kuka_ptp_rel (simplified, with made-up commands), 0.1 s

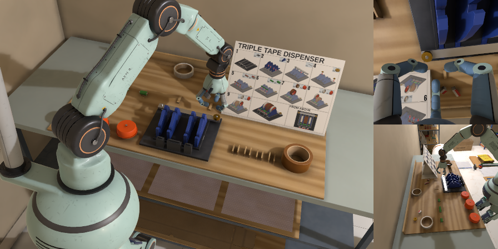R joints 27 38 91 5 44 -86, 473 -255 91, 1 0 -100, 58 82 0, 36, tips 0 -26 132, 24 13 133, -22 13 133. Torso joints 280. Base. Camera -612 -478 1035, 69 21 -69, 32 -95 3

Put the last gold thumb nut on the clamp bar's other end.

PTP_REL {A1 -1.69, A2 -0.23, A3 -0.45, A4 -0.37, A5 0.54, A6 5.25}
GRIP(43.9)
